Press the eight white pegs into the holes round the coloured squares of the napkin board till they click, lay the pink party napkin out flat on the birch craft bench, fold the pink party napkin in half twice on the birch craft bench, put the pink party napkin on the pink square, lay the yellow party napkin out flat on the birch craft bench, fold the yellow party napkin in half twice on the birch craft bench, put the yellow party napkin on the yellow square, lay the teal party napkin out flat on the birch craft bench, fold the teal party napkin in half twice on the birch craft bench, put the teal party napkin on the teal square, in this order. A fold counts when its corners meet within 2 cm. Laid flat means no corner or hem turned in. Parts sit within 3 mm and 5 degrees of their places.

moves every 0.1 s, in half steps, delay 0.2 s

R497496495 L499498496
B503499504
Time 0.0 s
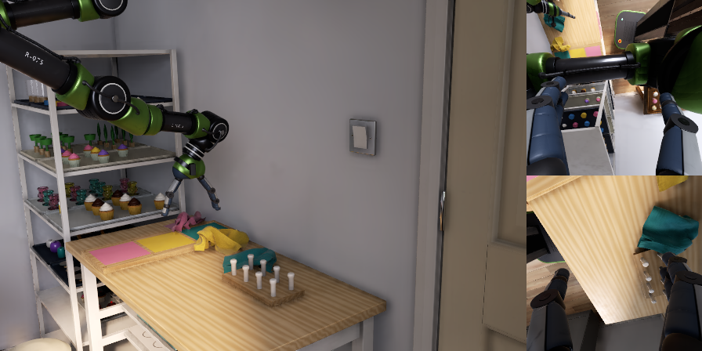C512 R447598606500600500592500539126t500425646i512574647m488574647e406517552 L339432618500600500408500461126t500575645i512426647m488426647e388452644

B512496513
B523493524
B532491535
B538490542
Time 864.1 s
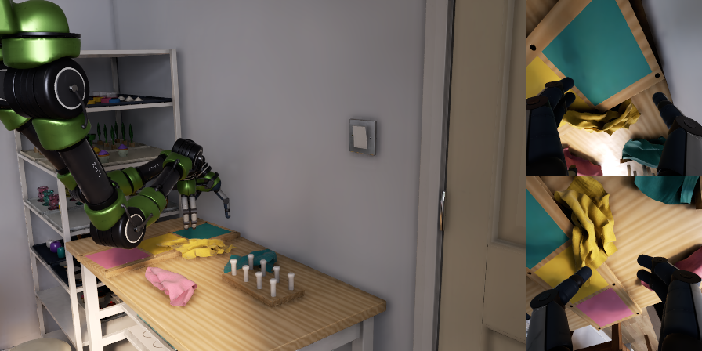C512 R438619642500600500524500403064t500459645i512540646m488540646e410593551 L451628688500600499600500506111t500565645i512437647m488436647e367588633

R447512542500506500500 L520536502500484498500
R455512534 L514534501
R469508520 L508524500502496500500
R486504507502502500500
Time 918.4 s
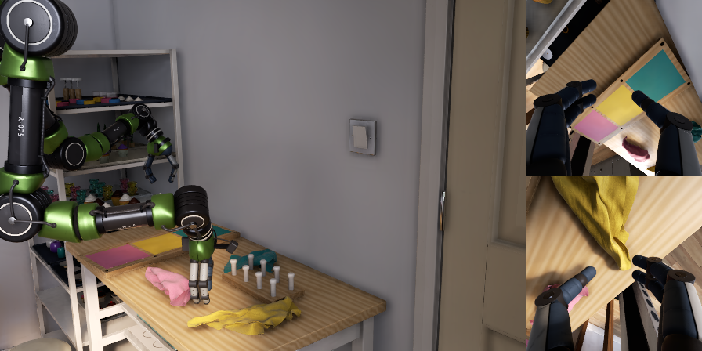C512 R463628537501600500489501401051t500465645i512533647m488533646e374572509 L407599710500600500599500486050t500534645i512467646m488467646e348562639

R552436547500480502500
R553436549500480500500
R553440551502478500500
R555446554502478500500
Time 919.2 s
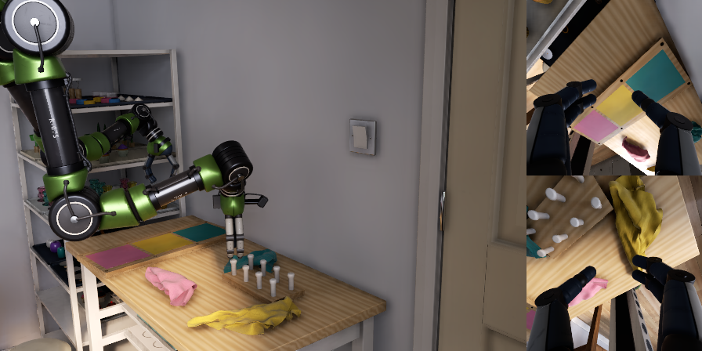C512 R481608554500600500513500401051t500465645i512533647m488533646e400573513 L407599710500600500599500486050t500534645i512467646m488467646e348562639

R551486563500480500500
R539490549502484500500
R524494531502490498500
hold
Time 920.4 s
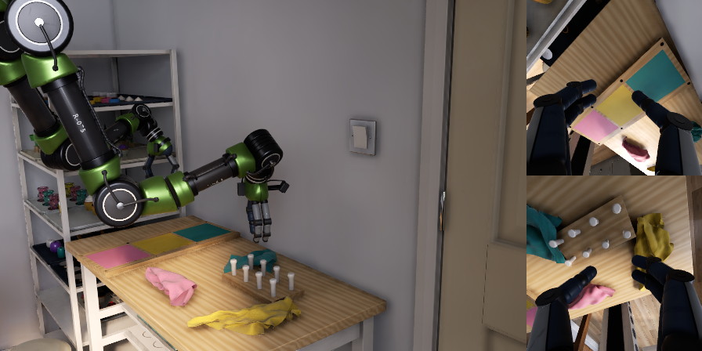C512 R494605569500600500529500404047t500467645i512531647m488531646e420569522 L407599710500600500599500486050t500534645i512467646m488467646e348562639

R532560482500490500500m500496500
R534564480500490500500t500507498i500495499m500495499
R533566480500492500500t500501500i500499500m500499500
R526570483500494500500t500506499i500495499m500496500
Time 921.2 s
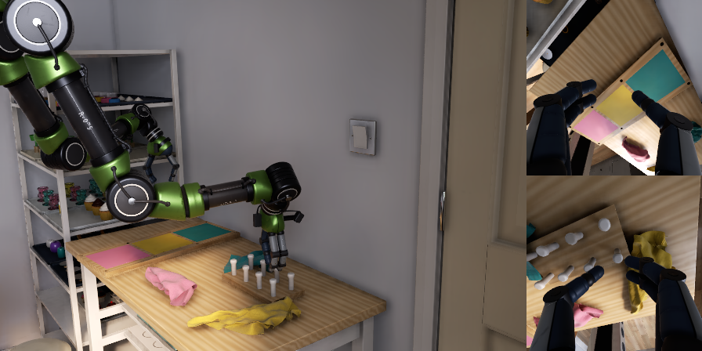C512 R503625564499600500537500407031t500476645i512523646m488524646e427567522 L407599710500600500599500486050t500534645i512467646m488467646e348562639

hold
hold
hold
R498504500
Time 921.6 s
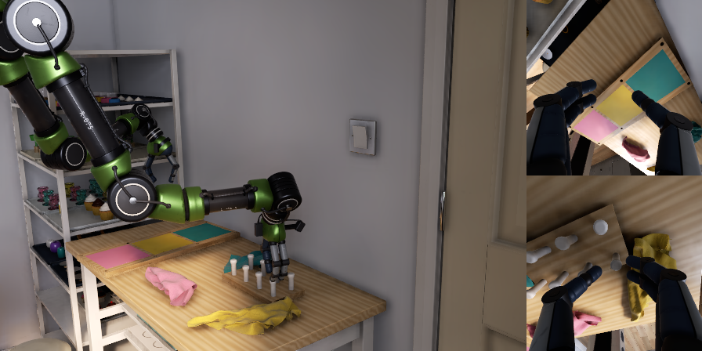C512 R503630564500600500537500407034t500474645i512525647m488525647e427566522 L407599710500600500599500486050t500534645i512467646m488467646e348562639

R498510500
R498518498498498500500
R500522498
R500520498
R500516500500500498500
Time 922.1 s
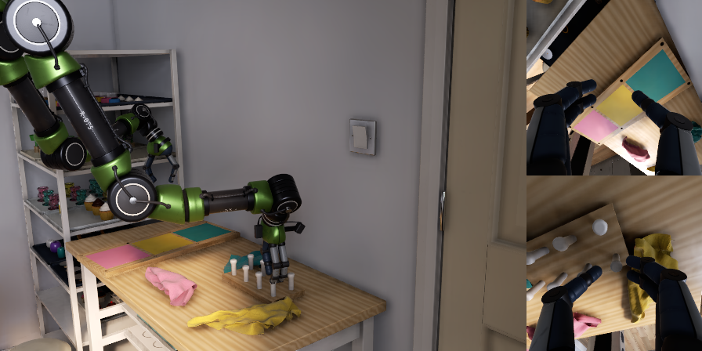C512 R503632564500600500537500407034t500474645i512525647m488525647e427566522 L407599710500600500599500486050t500534645i512467646m488467646e348562639

hold
R498504500
hold
hold
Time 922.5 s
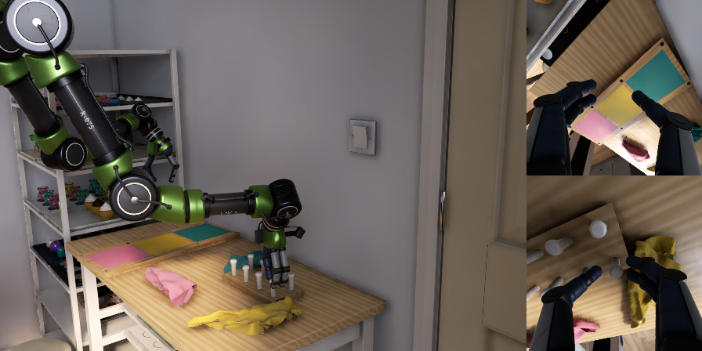C512 R503635564500600499537499407034t500474645i512525647m488525647e428566522 L407599710500600500599500486050t500534645i512467646m488467646e348562639

hold
Rt500505500i500495500m500495500
hold
Rt500505500i500495500m500495500
Rt500505500i500495500m500495500
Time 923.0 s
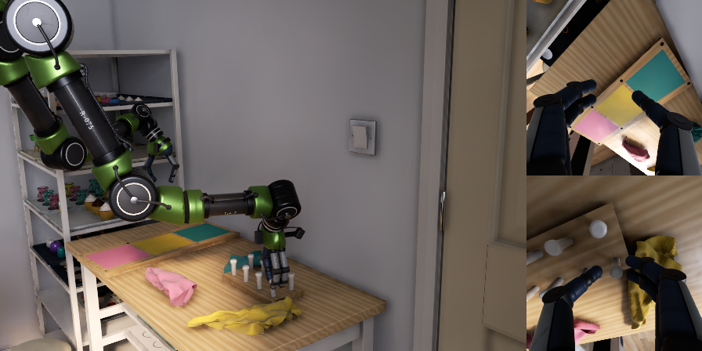C512 R503635564500600499537499407030t500476645i512523647m488523647e428566522 L407599710500600500599500486050t500534645i512467646m488467646e348562639

Rt500505500i500495500m500495500
Rt500505500i500495500m500495500
Rt500505500i500495500m500495500
Rt500505500i500495500m500495500
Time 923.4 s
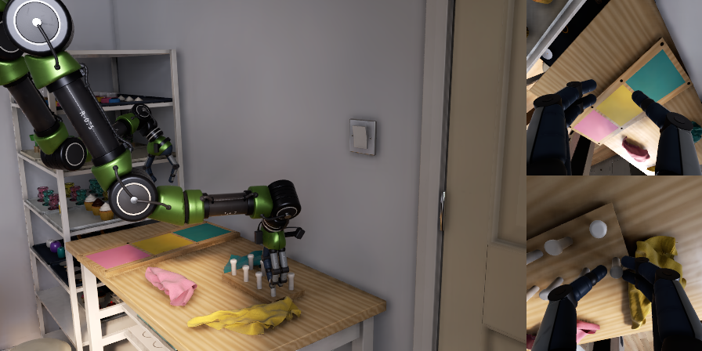C512 R503635564500600499537499407018t500482645i512517647m488517647e428566522 L407599710500600500599500486050t500534645i512467646m488467646e348562639

Rt500502500i500495500m500498500
Rt500499500i500494500m500500499
Ri500494500
Rt500501499i500499499m500498499
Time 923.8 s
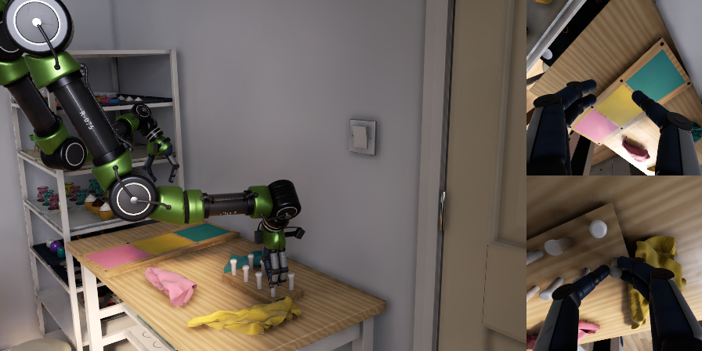C512 R503635564500600499537499407012t500485646i512512647m488515647e428566522 L407599710500600500599500486050t500534645i512467646m488467646e348562639

Rt500515494i500492496m500489496
Rt500524489i500484492m500481493
Rt500524488i500483491m500480492
Rt500521489i500486493m500478490
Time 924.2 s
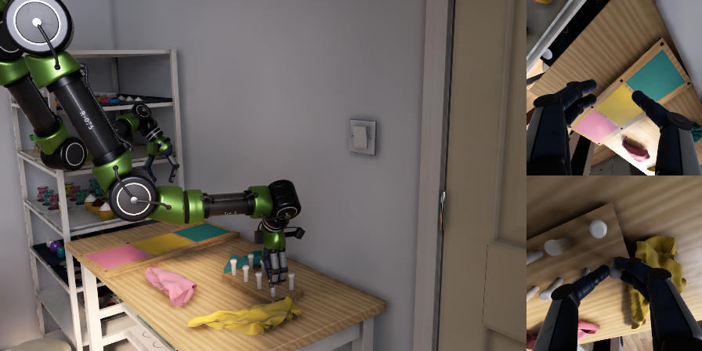C512 R503635564500600499537499407008t500487645i512508646m488515646e428566522 L407599710500600500599500486050t500534645i512467646m488467646e348562639

Ri500495498m500474488
Rt500517491i500494497m500474488
hold
hold
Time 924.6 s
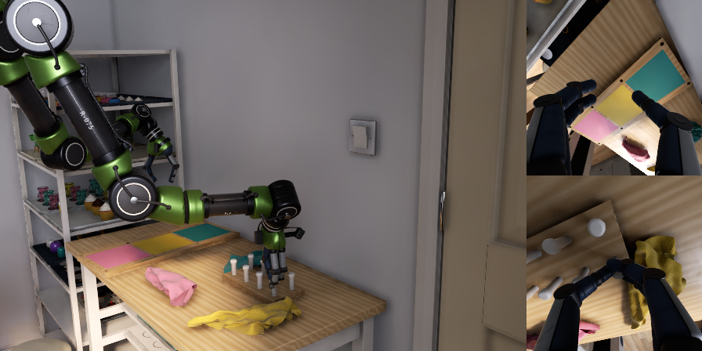C512 R503635564500600499537499407000t500490643i512498642m488517647e428566522 L407599710500600500599500486050t500534645i512467646m488467646e348562639

hold
hold
hold
hold
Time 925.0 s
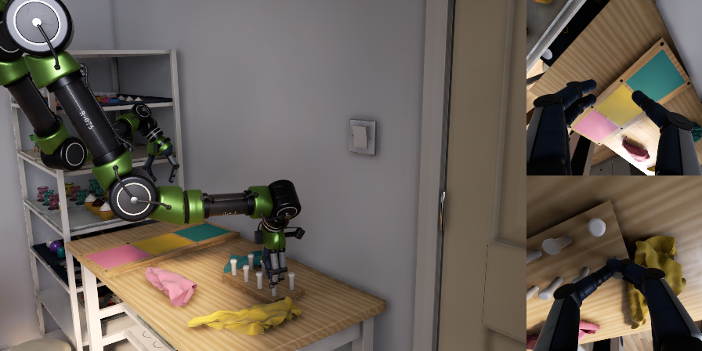C512 R503635564500600499537499407000t500490643i512498641m488517647e428566522 L407599710500600500599500486050t500534645i512467646m488467646e348562639

hold
Rt500516492m500473487
R498496500
R498492500
R498488500
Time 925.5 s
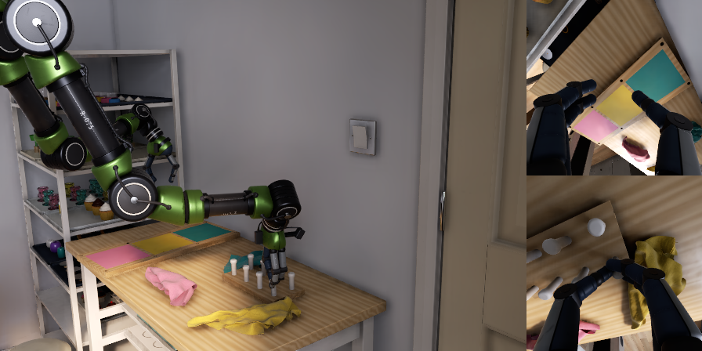C512 R503635564500600499537499407000t500490643i512498641m488516647e428566522 L407599710500600500599500486050t500534645i512467646m488467646e348562639

R498484500
R498482498
R498482498
R498484498
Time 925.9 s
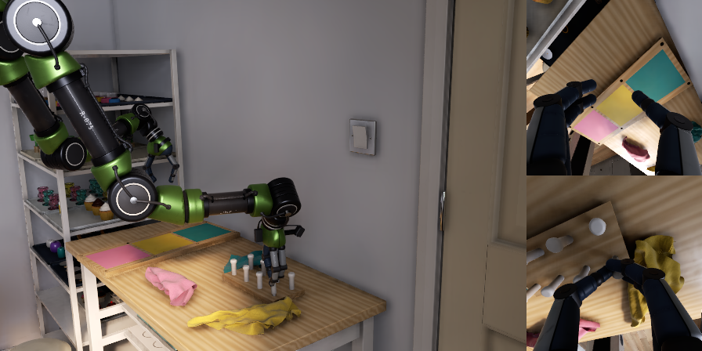C512 R503633564500600499537499407000t500490643i512498641m488516647e427566522 L407599710500600500599500486050t500534645i512467646m488467646e348562639

R498486498
R498484500
R500484500
R500484500
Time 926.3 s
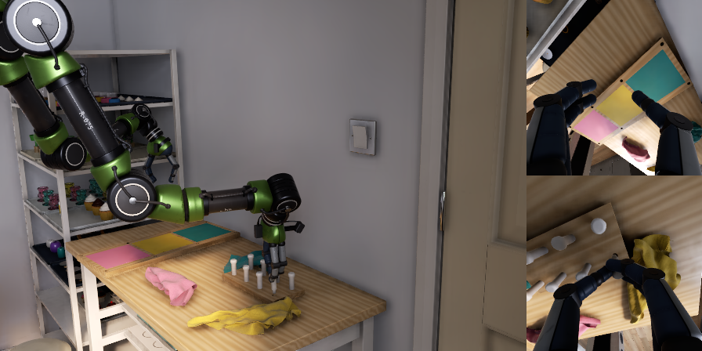C512 R503631564500600499537499407000t500490643i512498641m488516647e427566522 L407599710500600500599500486050t500534645i512467646m488467646e348562639

R500484500t500516493m500473486
R498482498
R498482498
R498486498
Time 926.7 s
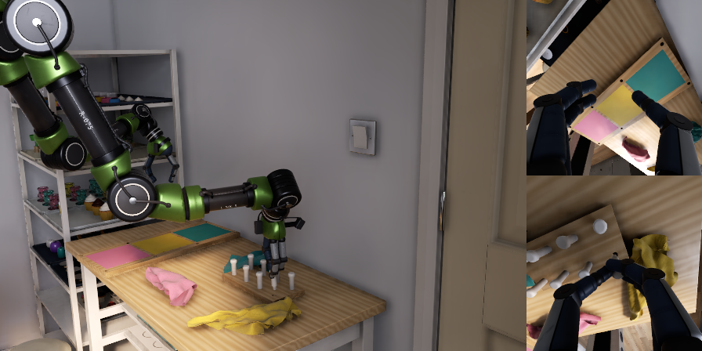C512 R503628564500600499537499407000t500490644i512498641m488516647e427566522 L407599710500600500599500486050t500534645i512467646m488467646e348562639

hold
hold
hold
R498498500
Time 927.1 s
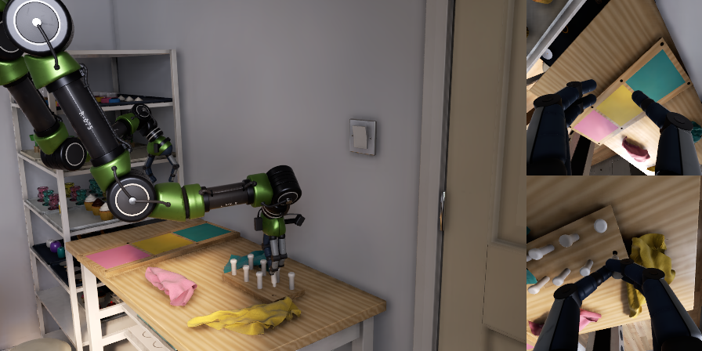C512 R503626564500600499537499407000t500489644i512497641m488516647e427566522 L407599710500600500599500486050t500534645i512467646m488467646e348562639

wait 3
R496478501
R491454504
R476432516502500502500
R458424526502498502500
R439442541502496502500
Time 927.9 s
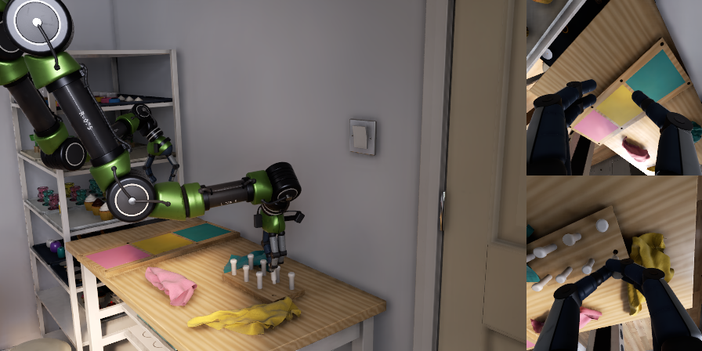C512 R503623564500600499537499407000t500489644i512497641m488516647e427567522 L407599710500600500599500486050t500534645i512467646m488467646e348562639

R424464554500494500500t500519491i500493496m500470484
R414484563500492500500t500522489i500491495m500468482
R411492568500492500500t500521490
R411494568502492500500t500515494i500496498m500472486
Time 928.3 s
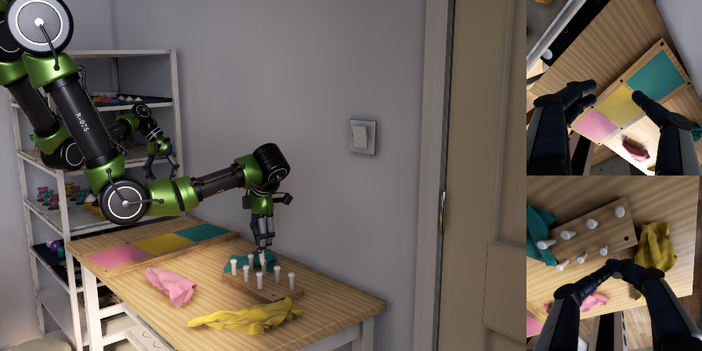C512 R494613570500600500539500408000t500490644i512497641m488516647e421568522 L407599710500600500599500486050t500534645i512467646m488467646e348562639

R409494568502494500500
R409494568502494500500t500515493
R407496567500492502500t500518492i500495497m500471485
R407496567500492502500t500516493i500496498m500473486
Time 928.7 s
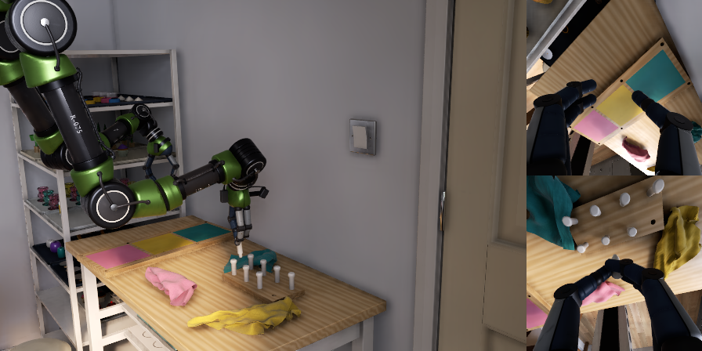C512 R480612582500600500543500410000t500489644i512496641m488515647e413571523 L407599710500600500599500486050t500534645i512467646m488467646e348562639

R408496565502492500500
R409496568502492500500t500517492i500495497m500471485
R411500568i500496497m500472485
R410504572500494502500i500495497m500471485
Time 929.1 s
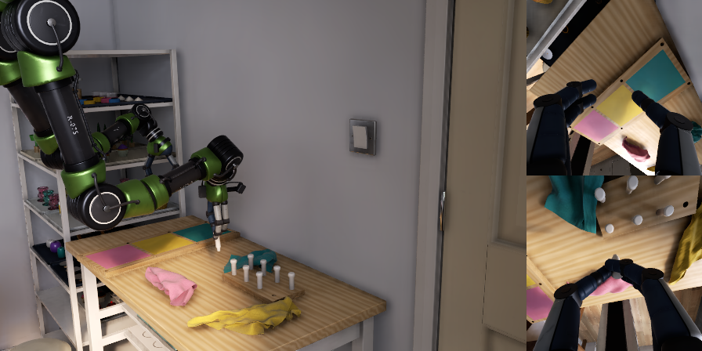C512 R464611594500600500547500412000t500489644i512496641m488515647e407572523 L407599710500600500599500486050t500534645i512467646m488467646e348562639

R411506576498492502500t500516493i500496497m500472485
R413506577497492504500t500519491i500494496m500470483
R414506575495492503500t500516493i500496498m500472485
R416504575495492503500t500519491i500494497m500470484
